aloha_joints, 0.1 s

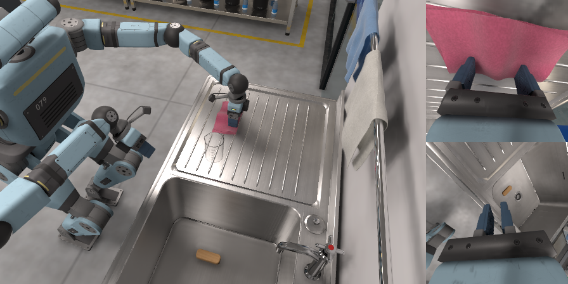R joints 99 39 -94 122 -120 78 23, 556 -119 1035, 61 11 -79, 74 -45 50, 17. L joints 85 27 -88 62 86 -87 35, 770 242 910, 0 0 -100, 0 100 0, 78. Torso joints 217. Camera 944 -663 1831, -19 62 -76, 96 29 0
[1.485, 0.470, -1.540, 1.088, 1.506, -1.524, 0.614, 0.83, 1.733, 0.677, -1.644, 2.138, -2.094, 1.355, 0.402, 0.18, 0.217]

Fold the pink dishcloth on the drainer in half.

[1.483, 0.476, -1.541, 1.100, 1.505, -1.522, 0.619, 0.72, 1.733, 0.677, -1.644, 2.137, -2.094, 1.355, 0.402, 0.18, 0.217]
